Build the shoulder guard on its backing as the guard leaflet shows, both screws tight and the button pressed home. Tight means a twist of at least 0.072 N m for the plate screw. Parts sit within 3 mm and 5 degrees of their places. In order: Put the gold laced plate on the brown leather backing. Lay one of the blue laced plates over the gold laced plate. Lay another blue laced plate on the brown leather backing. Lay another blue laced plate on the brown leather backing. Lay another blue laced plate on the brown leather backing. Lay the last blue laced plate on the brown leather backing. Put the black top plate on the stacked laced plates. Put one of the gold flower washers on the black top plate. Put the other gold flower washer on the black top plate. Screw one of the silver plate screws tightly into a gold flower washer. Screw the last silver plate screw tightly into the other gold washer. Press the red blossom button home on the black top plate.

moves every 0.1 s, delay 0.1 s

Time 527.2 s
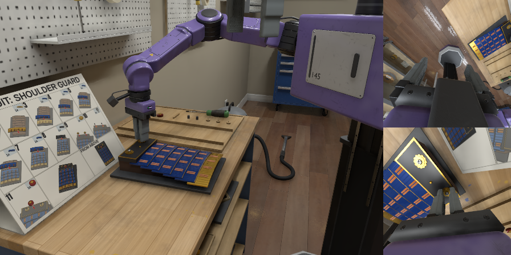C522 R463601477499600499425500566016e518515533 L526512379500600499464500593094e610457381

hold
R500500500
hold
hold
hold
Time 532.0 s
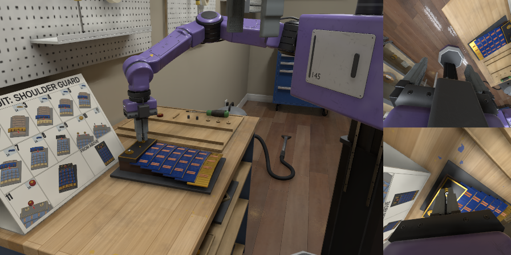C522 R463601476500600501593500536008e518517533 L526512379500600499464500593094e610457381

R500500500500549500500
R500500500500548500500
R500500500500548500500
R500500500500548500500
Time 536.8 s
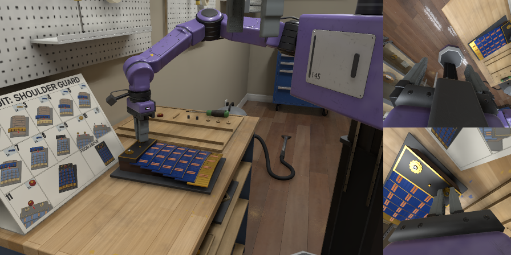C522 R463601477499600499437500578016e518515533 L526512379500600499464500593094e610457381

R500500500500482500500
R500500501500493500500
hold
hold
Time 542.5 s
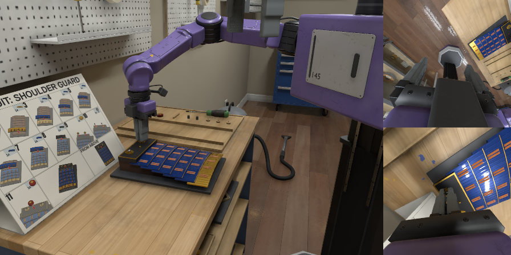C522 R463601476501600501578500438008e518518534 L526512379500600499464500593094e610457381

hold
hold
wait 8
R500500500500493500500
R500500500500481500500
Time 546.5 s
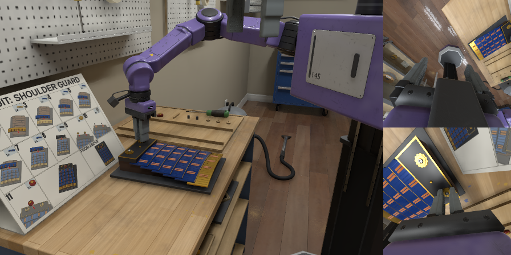C522 R463601477499600499424500564016e518515532 L526512379500600499464500593094e610457381

R500500500
hold
hold
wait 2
R500500500500500500496
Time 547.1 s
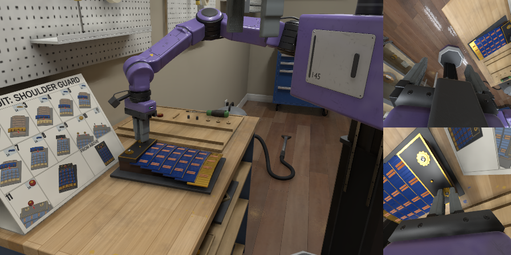C522 R463601477499600499422500562016e518515533 L526512379500600499464500593094e610457381

hold
R500500500500500500497
hold
R500499500500500500497
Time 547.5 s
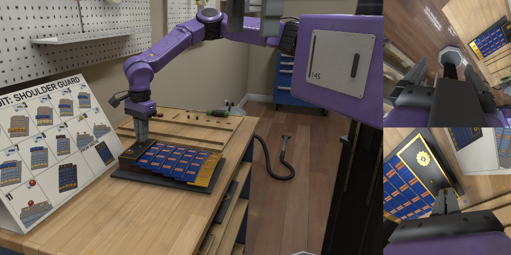C522 R463601477499600499422500562009e518515532 L526512379500600499464500593094e610457381

hold
hold
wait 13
R500500500500509500500
R500500500500525500500
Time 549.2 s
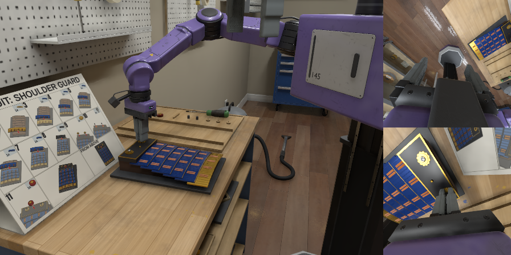C522 R463601477499600499422500562008e518515532 L526512379500600499464500593094e610457381

R500500500500539500500
R500500500500547500500
R500500500500548500500
R500500500500549500500
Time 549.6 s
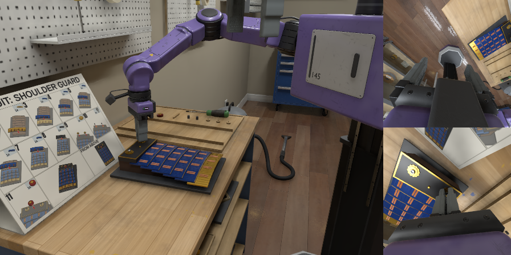C522 R463601477499600499458500591008e518515533 L526512379500600499464500593094e610457381

R500500500500548500500
R500500500500548500500
R500500500500548500500
R500500500500549500500
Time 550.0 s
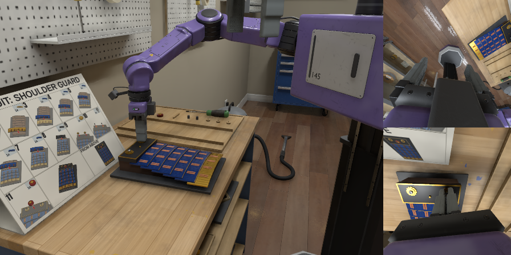C522 R463601477499600500516500599008e517515533 L526512379500600499464500593094e610457381

R500500500500549500500
R501500500500549500500
R501500500500548500500
R501500500500548500500
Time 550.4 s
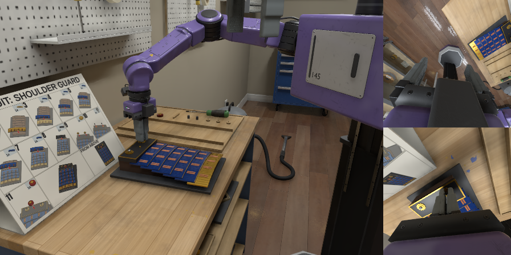C522 R463601477499600501569500572008e518516533 L526512379500600499464500593094e610457381

R501500500500548500500
R501500500500549500500
R500500500500549500500
R500500500500548500500
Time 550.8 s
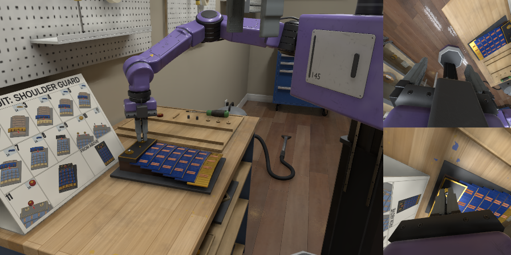C522 R463601476499600501598501521008e518516533 L526512379500600499464500593094e610457381

R500500500500548500500
R500500500500548500500
R500500500500549500500
R500500500500540500500
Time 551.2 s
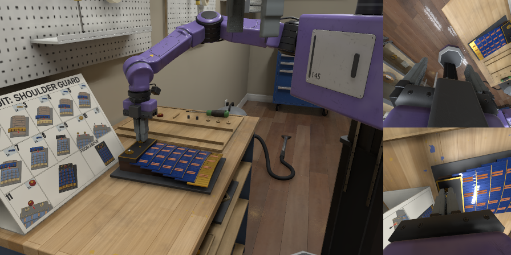C522 R463601476500600502593501463008e518517533 L526512379500600499464500593094e610457381

R500500500500524500500
hold
hold
hold
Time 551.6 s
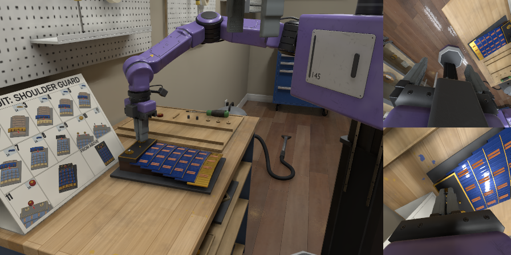C522 R463601476500600502578501438008e518517533 L526512379500600499464500593094e610457381

R500500500500500500508
hold
hold
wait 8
R500500500500493500500
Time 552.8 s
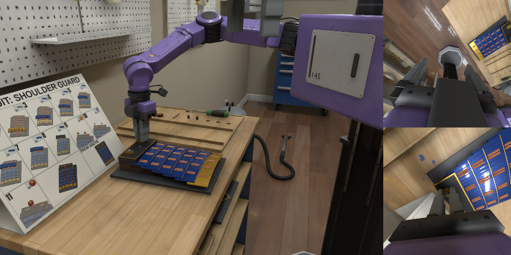C522 R463601476500600502578501438016e518517533 L526512379500600499464500593094e610457381

R500500500500481500500
R500500500500469500500
R500499500500464500500
R500499500500462500500
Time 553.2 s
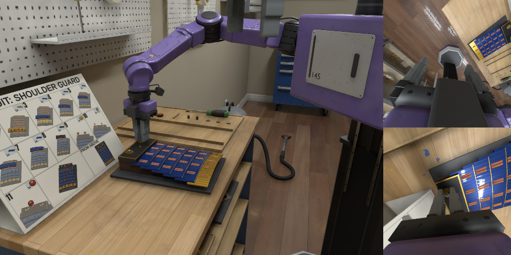C522 R463601476500600502591501459016e518517533 L526512379500600499464500593094e610457381

R500500500500462500500
R500500500500462500500
R501500500500463500500
R501500500500463500500
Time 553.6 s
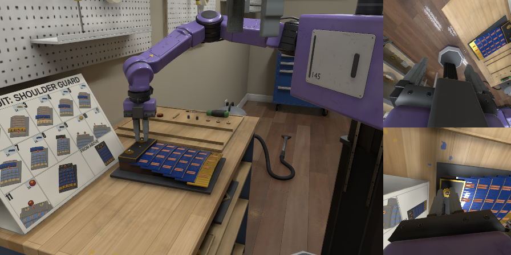C522 R463601476499600501600501504016e518517533 L526512379500600499464500593094e610457381

R501500500500463500500
R500500500500462500500
R500500499500462500500
R500500499500462500500
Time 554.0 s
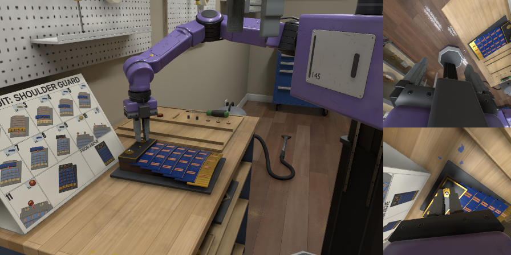C522 R463601477499600501587501549016e518516533 L526512379500600499464500593094e610457381

R500500500500463500500
R500500500500463500500
R500500500500463500500
R500499500500462500500
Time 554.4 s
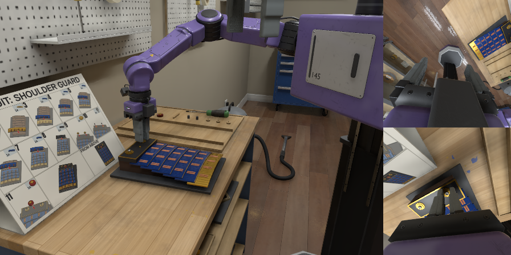C522 R464601477499600500556500583016e518516533 L526512379500600499464500593094e610457381

R499499500500462500500
R500499500500462500500
R500500500500463500500
R500500500500463500500
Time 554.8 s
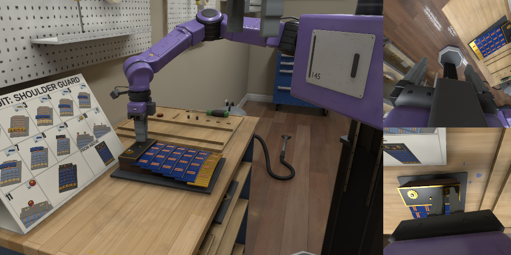C522 R463601477499600500513500599016e518515533 L526512379500600499464500593094e610457381

R500500500500463500500
R500500500500462500500
R501500500500462500500
R501500500500462500500
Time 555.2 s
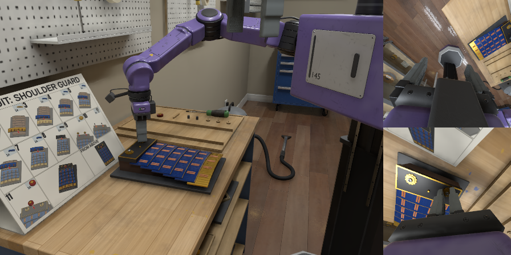C522 R463601477499600499473500596016e518515533 L526512379500600499464500593094e610457381

R501500500500463500500
R500500500500463500500
R500500500500470500500
R500500500500482500500
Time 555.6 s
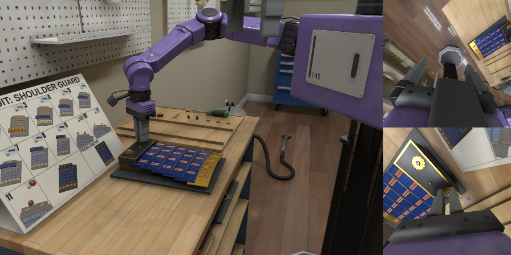C522 R463601477499600499429500570016e518515533 L526512379500600499464500593094e610457381

R500500500500493500500
hold
hold
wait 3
R500500500500500500496
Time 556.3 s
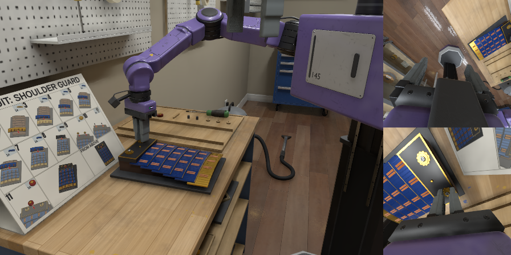C522 R463601477499600499422500562016e518514532 L526512379500600499464500593094e610457381

hold
R500500500500500500497
hold
R500499500500500500497
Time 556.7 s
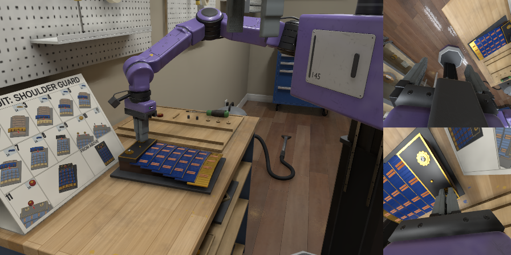C522 R463601477499600499422500562009e518514532 L526512379500600499464500593094e610457381

hold
hold
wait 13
R500500500500507500500
R500500500500519500500
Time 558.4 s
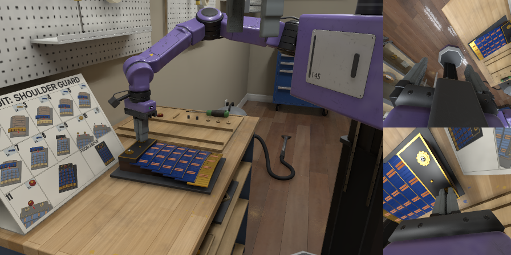C522 R463601477500600499422500562008e518514532 L526512379500600499464500593094e610457381

R500500500500531500500
R500500500500536500500
R500500500500538500500
R500500500500538500500
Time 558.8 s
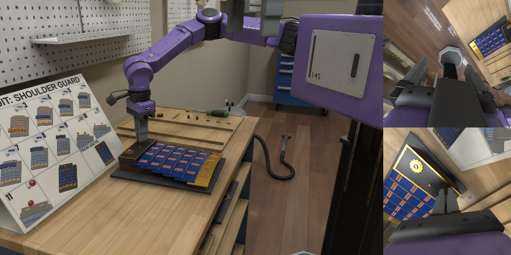C522 R463601477499600499444500583008e518515532 L526512379500600499464500593094e610457381

R501500500500538500500
R501500500500538500500
R501500500500538500500
R500500500500538500500
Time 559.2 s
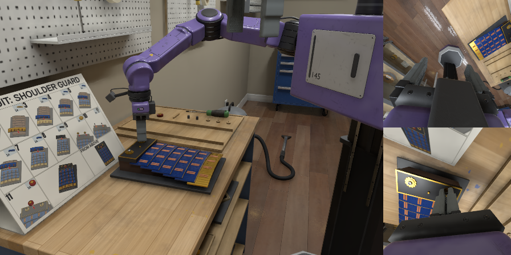C522 R463601477499600499487501599008e518515533 L526512379500600499464500593094e610457381

R500500500500537500500
R500500500500537500500
R500500500500530500500
R500500500500519500500
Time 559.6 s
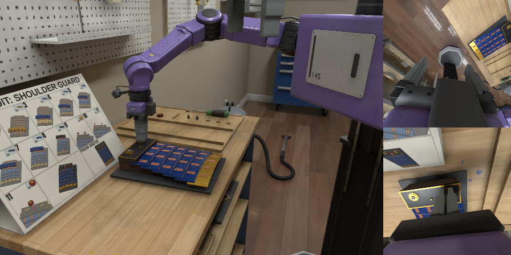C522 R463601477499600500533501595008e518515533 L526512379500600499464500593094e610457381

hold
hold
hold
R500500500500500500508
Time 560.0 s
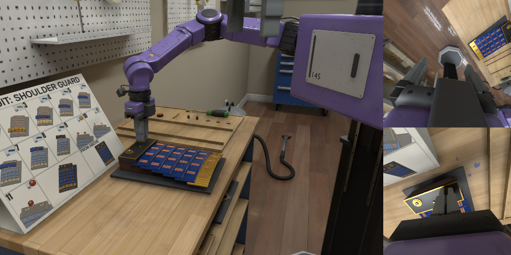C522 R463601477499600500548501588008e518515533 L526512379500600499464500593094e610457381

hold
hold
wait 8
R500500500500488500500
R500500500500475500500
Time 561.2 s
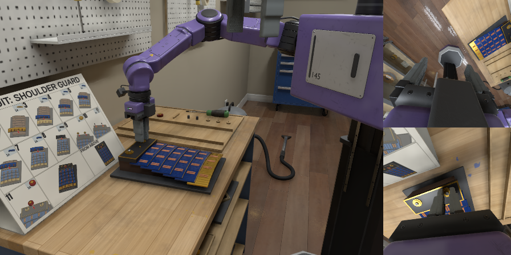C522 R463601477499600500548501588016e518515533 L526512379500600499464500593094e610457381

R500500500500458500500
R500500500500447500500
R500500500500440500500
R500500500500438501500
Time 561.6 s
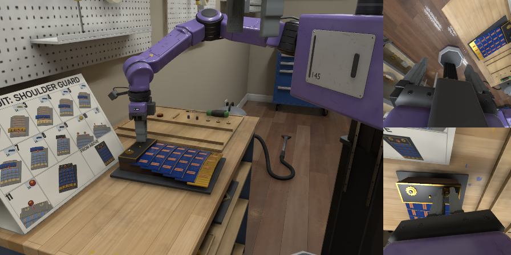C522 R463601477499600499498501600016e518515533 L526512379500600499464500593094e610457381

R500500500500438501500
R501500501500438500500
R500500501500438500500
R500500500500438500500
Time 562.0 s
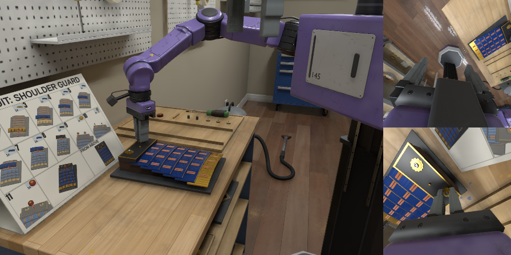C522 R463601477499600499429500571016e518515533 L526512379500600499464500593094e610457381

R500500500500437500500
R500499500500437500500
R500499500500438500500
R500499500500438500500
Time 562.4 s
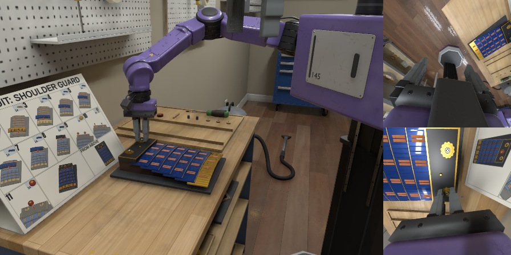C522 R463601477500600498400500501016e518514532 L526512379500600499464500593094e610457381

R501500500500438500500
R500500500500438500500
R500500500500438500500
R500500499500439500500
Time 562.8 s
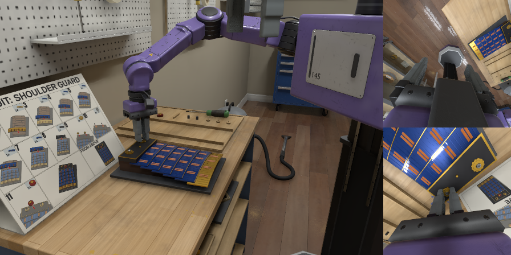C522 R462601477501600499427500432016e518514532 L526512379500600499464500593094e610457381

R501500500500447500500
R500500500500458500500
R500500500500475500500
hold
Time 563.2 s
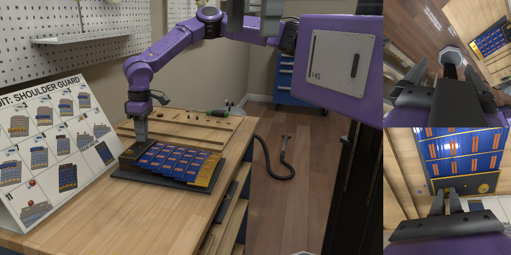C522 R463601477502600500476500403016e518514532 L526512379500600499464500593094e610457381

hold
hold
R500500500500500500484
hold
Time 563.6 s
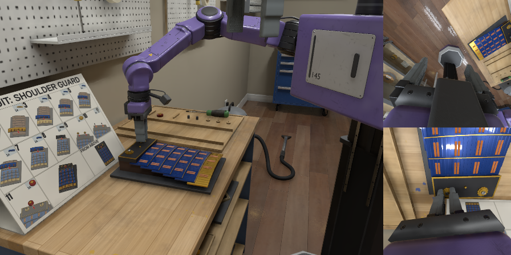C522 R463601476502600500485500401015e517514532 L526512379500600499464500593094e610457381

hold
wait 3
R500499500500508500500
R500499500500517500500
R500499500500528500500
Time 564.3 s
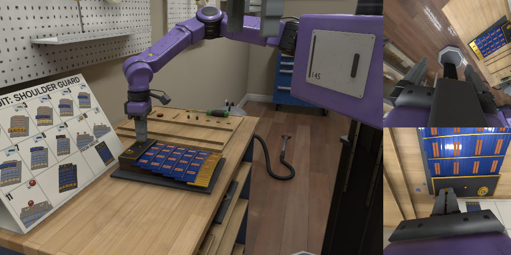C522 R463601477502600500481500402008e517514532 L526512379500600499464500593094e610457381

R500499500500533500500
R500499500500529500500
R501500500500521500500
R501500500500515500500
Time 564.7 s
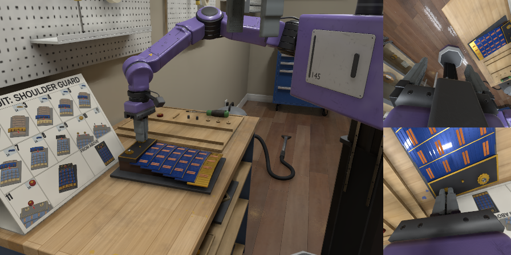C522 R462601477502600499448500415008e517514532 L526512380500600499464500593094e610457381

R501500500500514500500
R501500500500514500500
R501500500500513500500
R501500500500513500500
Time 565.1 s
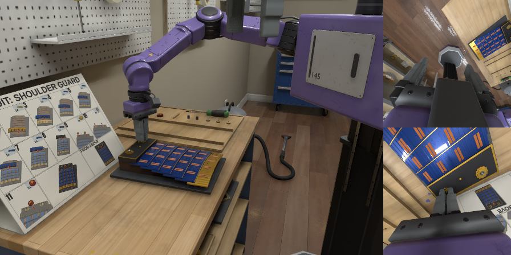C522 R462601477501600499434500425008e518514532 L526512379500600499464500593094e610457381

R500500500500513499500
R500500500500514499500
R500500500500514500500
R500500500500513501500
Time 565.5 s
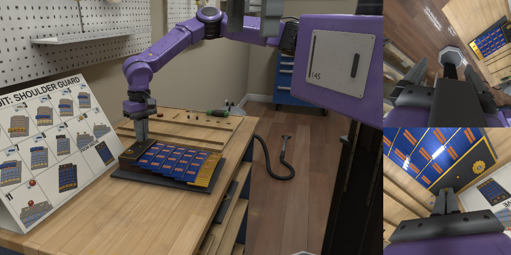C522 R463601477502600499423501436008e517514532 L526512379500600499464500593094e610457381

R500500500500514500500
R500500500500522500500
R500500499500531500500
R500500500500538500500
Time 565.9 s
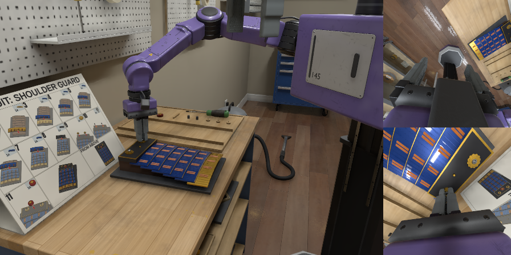C522 R463601477501600499411500455008e518514532 L526512379500600499464500593094e610457381

R500500500500538500500
R500500500500531500500
R500500500500522500500
R500500500500515500500
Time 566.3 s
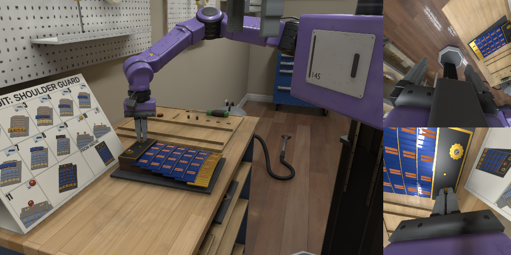C522 R463601477500600498400500496008e518514532 L526512379500600499464500593094e610457381

R500500500500513500500
R500500500500513500500
R500500500500499500500
hold
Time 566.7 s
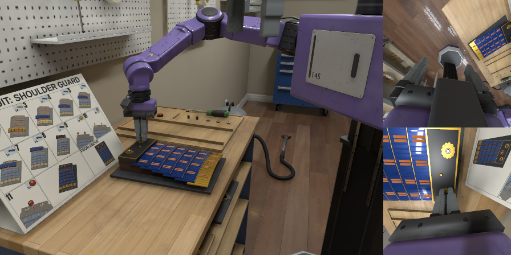C522 R463601477500600498401500512008e518514532 L526512379500600499464500593094e610457381

hold
hold
hold
R500500500500503500500
R500500500500507500500
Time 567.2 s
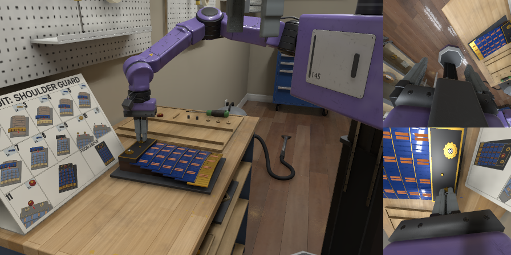C522 R463601477500600498400500505008e518514532 L526512379500600499464500593094e610457381

R500500500500511500500
R500500500500500500500
hold
hold
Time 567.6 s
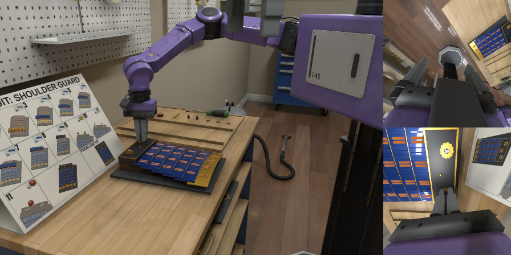C522 R463601477500600498401501511008e518514532 L526512379500600499464500593094e610457381

hold
hold
R500500500500500500514
R500500500500500500512
hold
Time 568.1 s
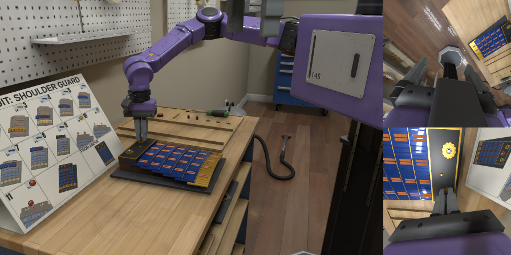C522 R463601477500600498400501508016e518514532 L526512379500600499464500593094e610457381

hold
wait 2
R501492501500500500521 Le500494499
R501485503
R502484510500502500500
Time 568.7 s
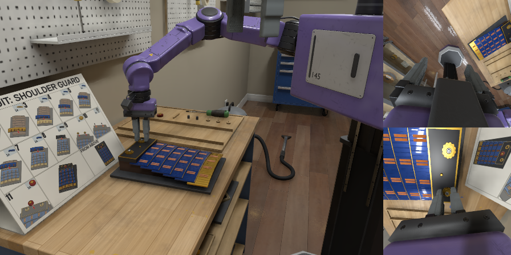C522 R463601477501600498400501508025e518514532 L526512379500600499464500593094e610456381

R504490519500503500500
R504494530500504500500
R504495539500504500500
R504497547500505500500
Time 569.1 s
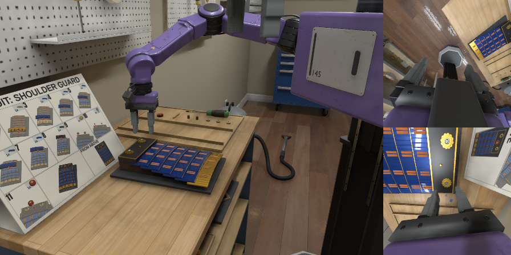C522 R464596483500600498401500511041e520511538 L526512379500600500464500593094e610455381

R504497553501505500500
R504498556501504500500
R504498558501504499500
R504499556500504499500
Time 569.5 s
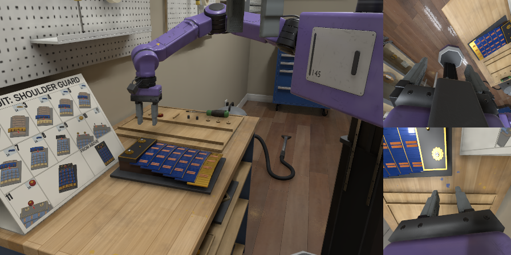C522 R465595501500600499401500517041e526510550 L526512380500600499464500593094e610455381

R504499554501504499500
R504500551501504500500
R503500549501504500500
R503502548500504500500
